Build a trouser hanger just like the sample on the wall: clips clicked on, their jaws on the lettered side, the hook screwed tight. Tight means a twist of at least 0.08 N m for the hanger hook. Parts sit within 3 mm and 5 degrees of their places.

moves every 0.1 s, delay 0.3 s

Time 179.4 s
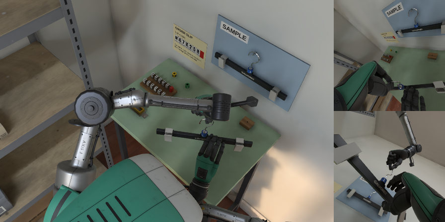C552 R542748407545497589493400501040t515519624i521574626m504575625r488575621l472577609e592750322 L535720412499600499523500403000t515458623i517452624m506455563r490457556l478458551e455673388

hold
hold
hold
hold
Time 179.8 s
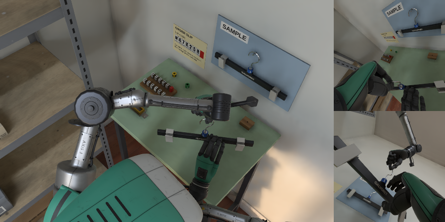C552 R542748407545497589493400501040t515519624i521574626m504575625r488575621l472577609e592750322 L535720412499600499523500403000t515458623i517452624m506455563r490457556l478458551e455673388

hold
hold
hold
hold
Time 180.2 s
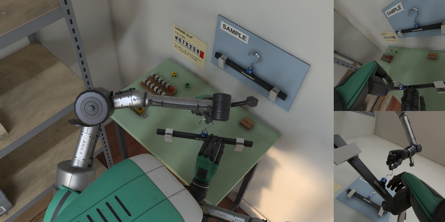C552 R542748407545497589493400501040t515519624i521574626m504575625r488575621l472577609e592750322 L535720412499600499523500403000t515458623i517452624m506455563r490457556l478458551e455673388

hold
hold
hold
hold
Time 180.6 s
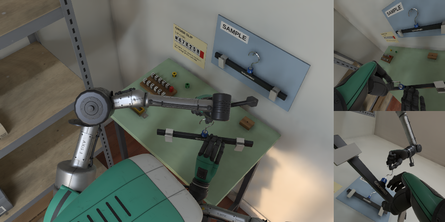C552 R542748407545497589493400501040t515519624i521574626m504575625r488575621l472577609e592750322 L535720412499600499523500403000t515458623i517452624m506455563r490457556l478458551e455673388

hold
hold
hold
hold
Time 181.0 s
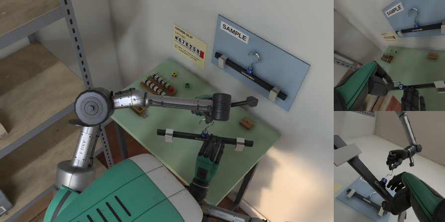C552 R542748407545497589493400501040t515519624i521574626m504575625r488575621l472577609e592750322 L535720412499600499523500403000t515458623i517452624m506455563r490457556l478458551e455673388

hold
hold
hold
hold
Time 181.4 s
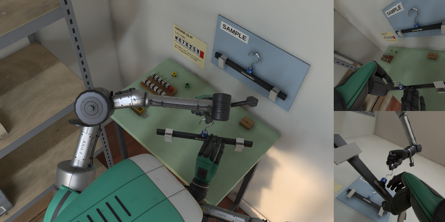C552 R542748407545497589493400501040t515519624i521574626m504575625r488575621l472577609e592750322 L535720412499600499523500403000t515458623i517452624m506455563r490457556l478458551e455673388

hold
hold
hold
hold
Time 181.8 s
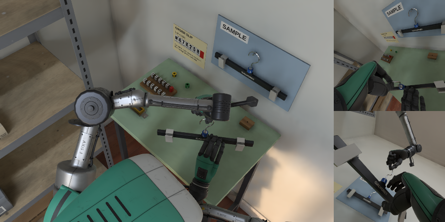C552 R542748407545497589493400501040t515519624i521574626m504575625r488575621l472577609e592750322 L535720412499600499523500403000t515458623i517452624m506455563r490457556l478458551e455673388

hold
hold
hold
hold
